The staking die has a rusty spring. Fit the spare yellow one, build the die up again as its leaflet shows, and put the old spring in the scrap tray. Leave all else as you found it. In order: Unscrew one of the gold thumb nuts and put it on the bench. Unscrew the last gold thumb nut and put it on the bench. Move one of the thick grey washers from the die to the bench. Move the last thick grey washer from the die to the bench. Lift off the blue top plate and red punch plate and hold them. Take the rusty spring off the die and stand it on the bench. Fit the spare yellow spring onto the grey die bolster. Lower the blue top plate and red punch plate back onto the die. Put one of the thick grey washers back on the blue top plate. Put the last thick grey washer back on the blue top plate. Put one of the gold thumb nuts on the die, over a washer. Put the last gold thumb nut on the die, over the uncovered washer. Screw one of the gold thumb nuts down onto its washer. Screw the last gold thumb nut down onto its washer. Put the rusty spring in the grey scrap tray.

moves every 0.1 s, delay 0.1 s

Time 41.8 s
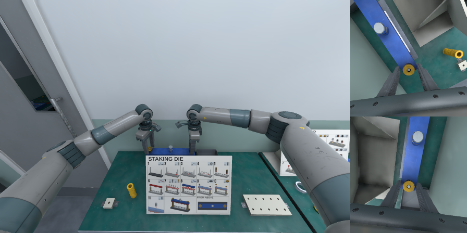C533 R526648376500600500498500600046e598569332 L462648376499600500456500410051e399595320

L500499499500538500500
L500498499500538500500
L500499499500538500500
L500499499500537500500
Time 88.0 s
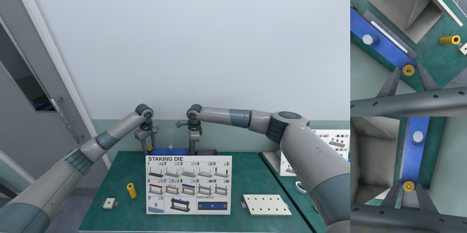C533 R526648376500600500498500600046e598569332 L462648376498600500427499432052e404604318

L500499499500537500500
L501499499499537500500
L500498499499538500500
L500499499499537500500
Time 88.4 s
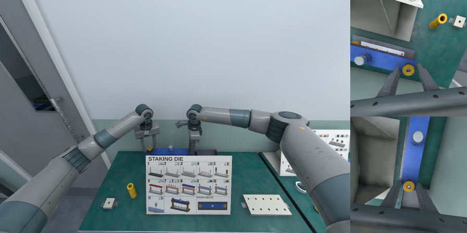C533 R526648376500600500498500600046e598569332 L462648376498600500404498472052e402601319

L500499499500537500500
L501499499500537500500
L501498499500538499500
L501499499499538500500
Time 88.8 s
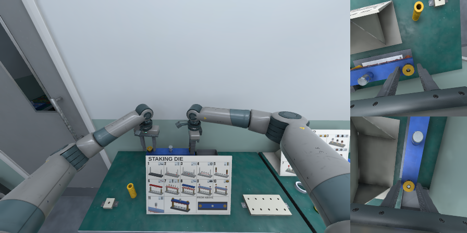C533 R526648376500600500498500600046e598569332 L462648376499600500402498517052e401598320

L500499499499537500500
L500499498500537500500
L500498498500537500500
L499498498500538500500
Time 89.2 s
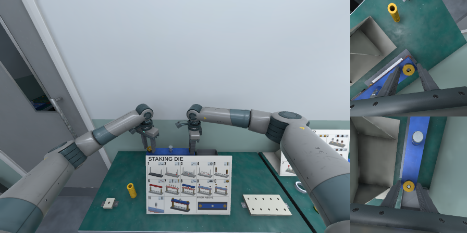C533 R526648376500600500498500600046e598569332 L462648376499600500420499560052e399596320

L499499499500538500500
L500499499500537500500
L501499499500537500500
L501499499499534500500
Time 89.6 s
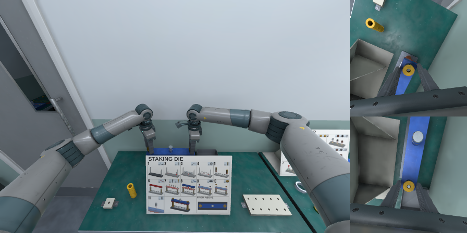C533 R526648376500600500498500600046e598569332 L461648376499600501450499587052e399594320

L500499499499523500500
L500499499500511500500
hold
hold
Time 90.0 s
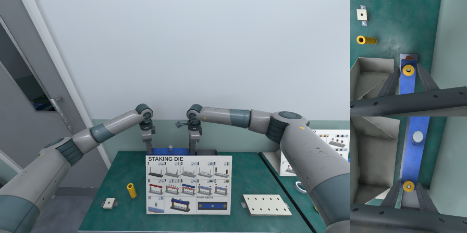C533 R526648376500600500498500600046e598569332 L462648376499600500480500598052e398592321

hold
L501499499500500500500
hold
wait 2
L500499498500500500497
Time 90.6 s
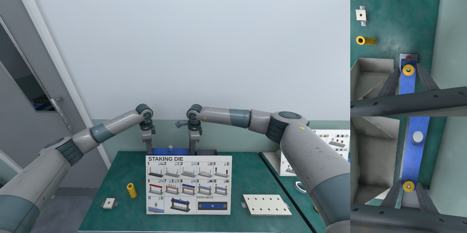C533 R526648376500600500498500600046e598569332 L462648376499600500480500598052e398592321

hold
L500499499500500500497
L500499499500500500497
L500499499500500500497
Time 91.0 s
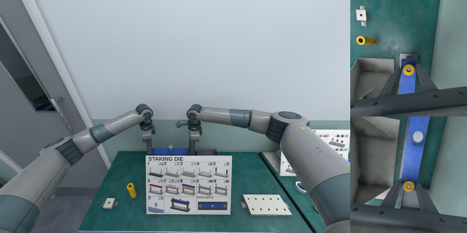C533 R526648376500600500498500600046e598569332 L462648376499600500480500598046e398592321

L500499499500500500497
L500499499500500500497
L500499499500500500497
L500499499500500500497
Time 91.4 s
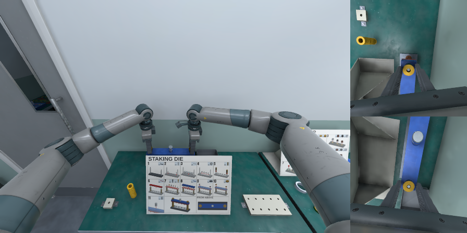C533 R526648376500600500498500600046e598569332 L462648376499600500480500598040e398592321

L500499499500500500497
L501499499500500500497
L501498498501500500497
L500498498501500500497
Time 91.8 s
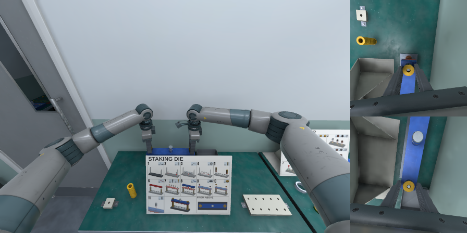C533 R526648376500600500498500600046e598569332 L462648376499600500480500598034e398592321

hold
L500499499500500500497
hold
hold
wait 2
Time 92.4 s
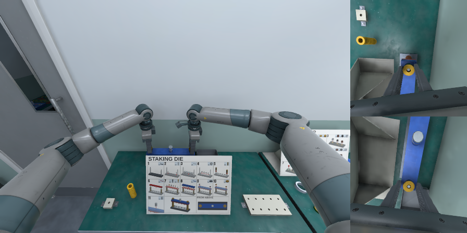C533 R526648376500600500498500600046e598569332 L462648376499600500480499598034e398592321

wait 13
L500499499500496500500
L500499499500482500500
L500499499500466500500
L500498499501456500500
L500498499501453500500
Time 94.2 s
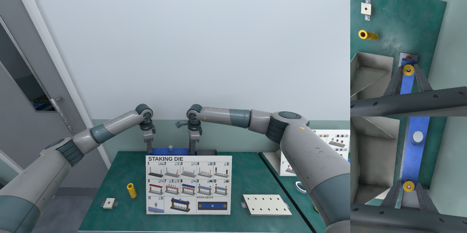C533 R526648376500600500498500600046e598569332 L462648376499600500456500590034e399594320

L500498499501452500500
L500499499501451500500
L500499499501451500500
L500499499501452500500
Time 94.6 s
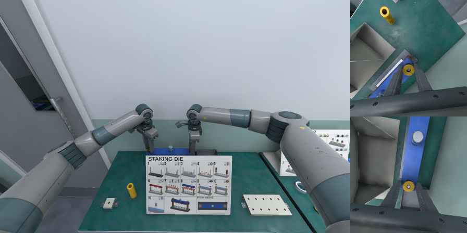C533 R526648376500600500498500600046e598569332 L462648376499600500417499556034e400597320

L500499499501452500500
L500499499501452500500
L500499499501451500500
L500499499501451500500
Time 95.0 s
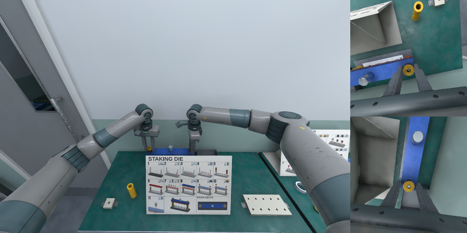C533 R526648376500600500498500600046e598569332 L462648376499600500400499500034e402601319

L500499499501452500500
L500499499501452500500
L500499499500452500500
L500499499500451500500
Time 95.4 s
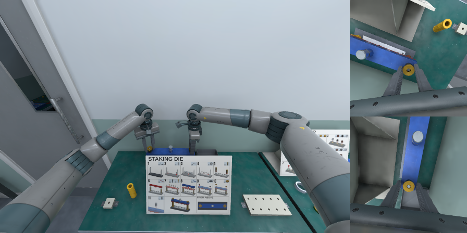C533 R526648376500600500498500600046e598569332 L462648376498600500422499437034e406607318

L500499499501451500500
L500499499501452500500
L500499499501452500500
L500499499501452500500
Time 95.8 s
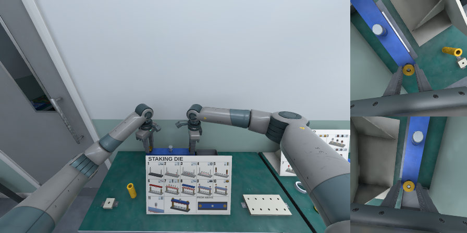C533 R526648376500600500498500600046e598569332 L462648376499600500464499407034e409611317

L500499499501455500500
L500499499501470500500
L500499499501485500500
hold
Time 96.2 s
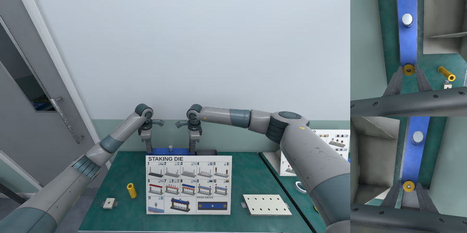C533 R526648376500600500498500600046e598569332 L462648376499600499516499401034e411612317

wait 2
L500499499500500500500
hold
L500498499e497494502
Le495492503
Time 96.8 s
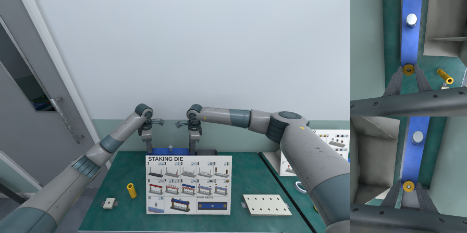C533 R526648376500600500498500600046e598569332 L462648376499600499520500402034e410612317

L500497499
L500499499e502500501
Le503501500
hold
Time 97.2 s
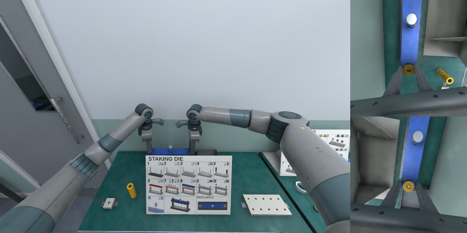C533 R526648376500600500498500600046e598569332 L462647376499600499520500402034e409611317

hold
hold
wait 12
L500499499500500500518
hold
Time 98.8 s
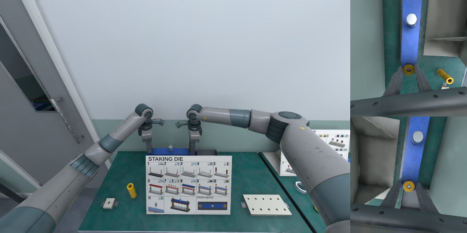C533 R526648376500600500498500600046e598569332 L462648376499600499520500402034e409611317

hold
hold
hold
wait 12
L500499499500507500500
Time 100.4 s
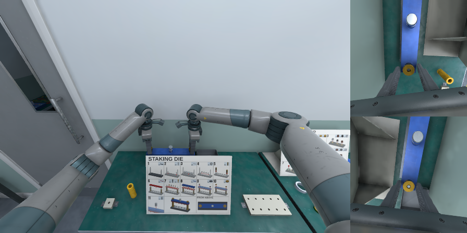C533 R526648376500600500498500600046e598569332 L462648376499600499520500402052e409611317

L500499499500519500500
L500499499500530500500
L500499499500536500500
L500499498500537500500
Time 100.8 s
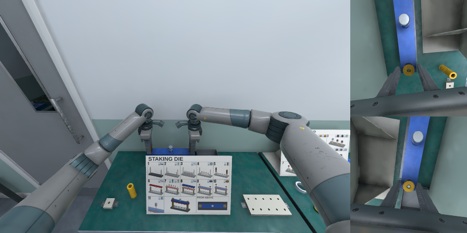C533 R526648376500600500498500600046e598569332 L462648376499600499501500400052e408610317

L499499498500538500500
L500498499499537500500
L500498499499537500500
L500499499499537500500
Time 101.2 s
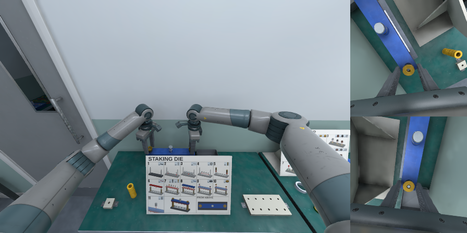C533 R526648376500600500498500600046e598569332 L462648376498600500451499413052e405606318

L500499499500538500500
L500499499500538500500
L500499499500537500500
L500499499499537500500
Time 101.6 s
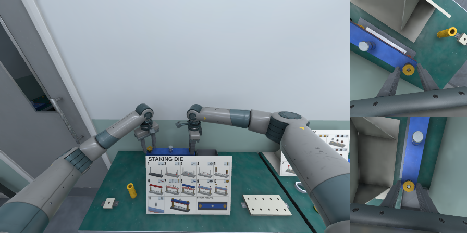C533 R526648376500600500498500600046e598569332 L462648376498600500420498439052e404603319

L500498499499537500500
L500499499499538500500
L500499498500538499500
L500499498500537500500
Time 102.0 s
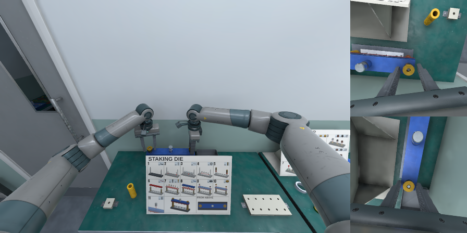C533 R526648376500600500498500600046e598569332 L462648376498600500401498487052e402600319

L500498498500537500500
L501499499500537500500
L500499499499537500500
L500499499499538500500
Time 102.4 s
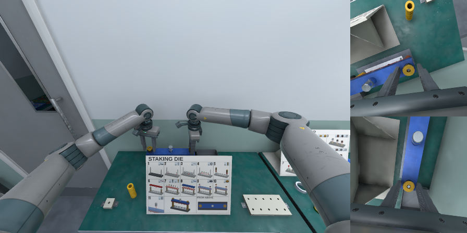C533 R526648376500600500498500600046e598569332 L462648376498600501406498533052e400597320

L500499499500538500500
L500499500500537500500
L500499499500537500500
L500499499499537500500
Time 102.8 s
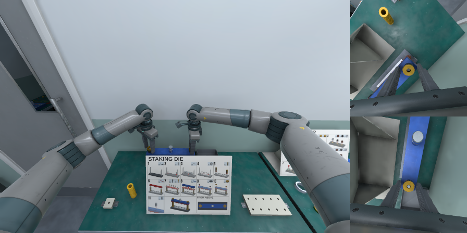C533 R526648376500600500498500600046e598569332 L462648376499600501426498568052e399595320

L500499499500538500500
L500499499500538500500
L501498499500531500500
hold
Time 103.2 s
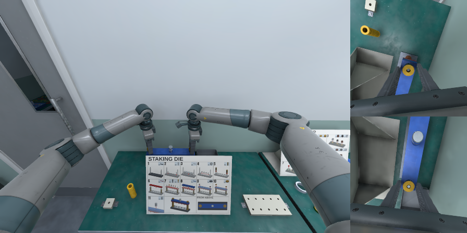C533 R526648376500600500498500600046e598569332 L462648376499600501470499595052e398592321

L501499498500507500500
hold
L500499499
hold
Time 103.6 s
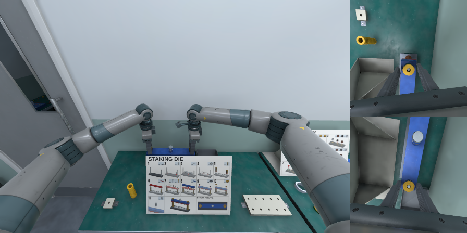C533 R526648376500600500498500600046e598569332 L462648376499600501480499598052e398592321

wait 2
L500499499500500500497
hold
L500499499500500500497
hold
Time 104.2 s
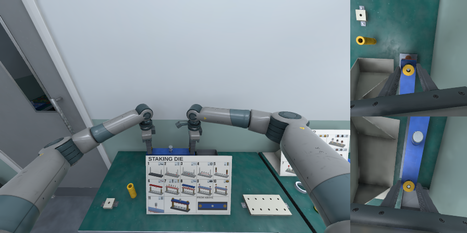C533 R526648376500600500498500600046e598569332 L462648376499600501480499598049e398592321

L500499499500500500497
hold
L500499498500500500497
hold
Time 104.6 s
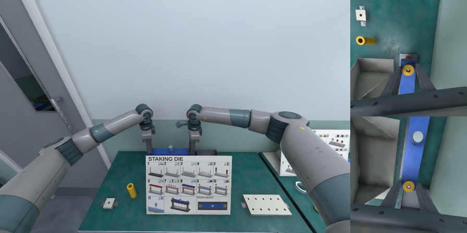C533 R526648376500600500498500600046e598569332 L462648376499600500480499598039e398592321

L500499498500500500497
hold
L500499499500500500497
hold
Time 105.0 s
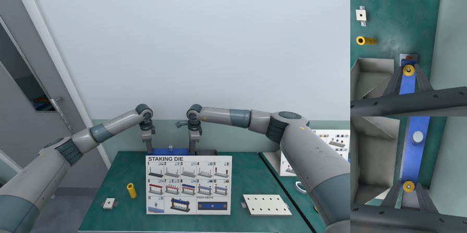C533 R526648376500600500498500600046e598569332 L462648376499600500480499598036e398592321

L501499499500500500497
hold
hold
hold
hold
hold
hold
hold
L500499499
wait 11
L500499499500491500500
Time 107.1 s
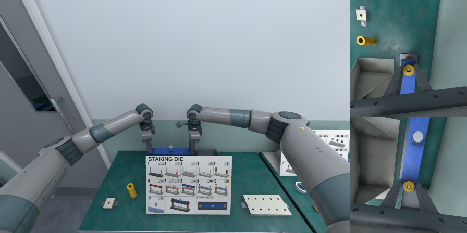C533 R526648376500600500498500600046e598569332 L462648376499600500480500598034e398592321

L500499499501475500500
L500499499501461500500
L500499499501454500500
L500499499501452500500
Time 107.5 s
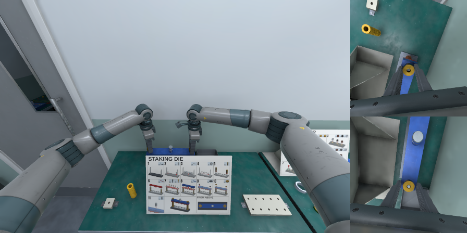C533 R526648376500600500498500600046e598569332 L462648376499600500451499587034e398593320

L500499499501451500500
L501499499501451500500
L500499499501452500500
L500498499501452500500
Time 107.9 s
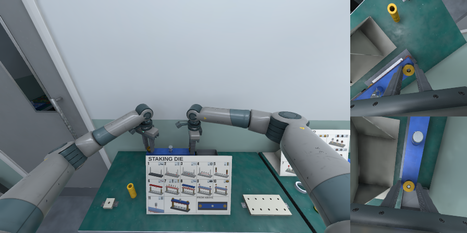C533 R526648376500600500498500600046e598569332 L462648376499600500410499544034e400597320

L500498499501452500500
L500498499501451500500
L500498499501451500500
L500498499501451500500
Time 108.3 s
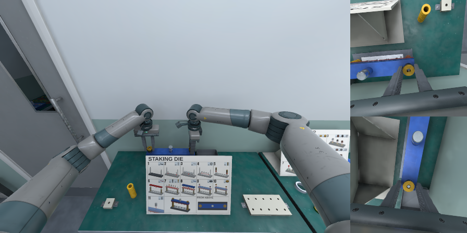C533 R526648376500600500498500600046e598569332 L462648375499600500401499486034e403602319

L500498499501452500500
L500499499501452500500
L500499499501452500500
L500499499500452500500
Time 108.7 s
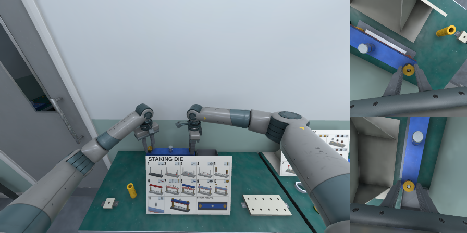C533 R526648376500600500498500600046e598569332 L462648376499600500432499427034e407608318

L500499499500451500500
L500499499501451500500
L500499499501452500500
L500499499501452500500
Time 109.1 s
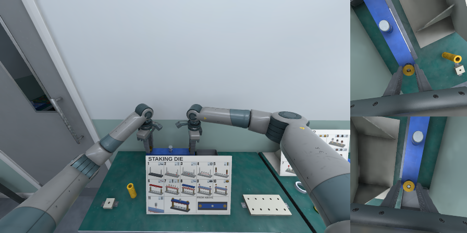C533 R526648376500600500498500600046e598569332 L462648376499600499485499401034e410612317

L500499498501461500500
L500499498501476500500
hold
hold
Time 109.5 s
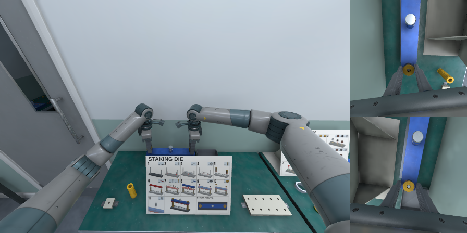C533 R526648376500600500498500600046e598569332 L462648376499600499519500402034e411612316

L500499498500500500500
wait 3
L500498499
L500498499500500500500e497494503
L500497499e496492503
Le496491503
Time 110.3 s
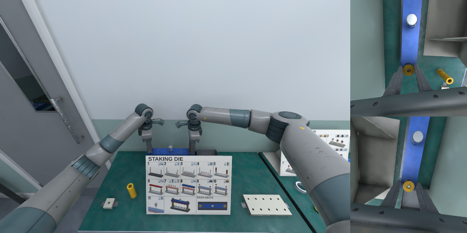C533 R526648376500600500498500600046e598569332 L462647376499600499520500402034e410612317

L500499499e503500501
Le504502500
hold
hold
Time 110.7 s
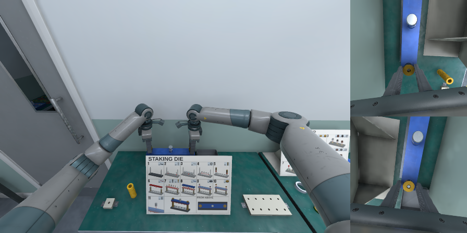C533 R526648376500600500498500600046e598569332 L462647376499600499520500402034e409611317

hold
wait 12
L500499499500500500518
hold
hold
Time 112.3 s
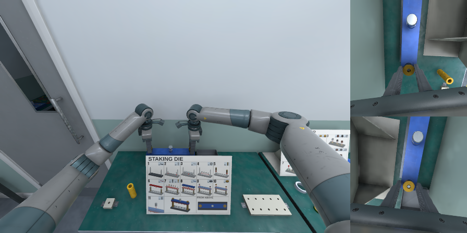C533 R526648376500600500498500600046e598569332 L462648376499600499520500402050e410611317

hold
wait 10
L500499499500504500500
L500499499500515500500
L500499499500527500500
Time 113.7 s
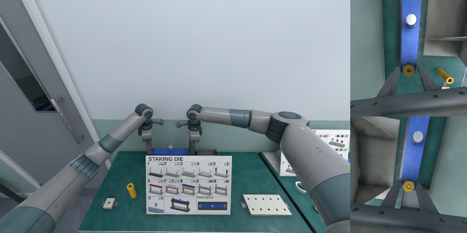C533 R526648376500600500498500600046e598569332 L462648376499600499518499402052e409611317

L500499498500535500500
L499499498500537500500
L499499498500538500500
L499498499500537500500
